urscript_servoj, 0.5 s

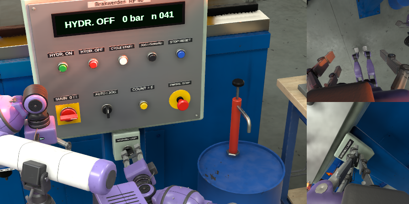R joints 33 74 -20 121 144 46 -13, 676 -313 911, 100 1 0, 0 -40 -91, 11. L joints 119 47 -47 110 102 -115 92, 488 -9 1048, 0 0 -100, 0 -100 0, 128. Torso joints 324. Camera -824 -76 2033, 84 -18 -51, -22 -98 -2
servoj([0.5712, 1.2930, -0.3505, 2.1162, 2.5213, 0.7972, -0.2217]) # right
rq_move(233) # right
servoj([2.0712, 0.8257, -0.8207, 1.9163, 1.7809, -2.0094, 1.6070]) # left
rq_move(0) # left
set_torso([0.324])

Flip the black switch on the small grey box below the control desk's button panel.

servoj([0.6498, 1.3813, -0.4742, 2.1311, 2.5072, 0.8692, -0.5113]) # right
rq_move(227) # right
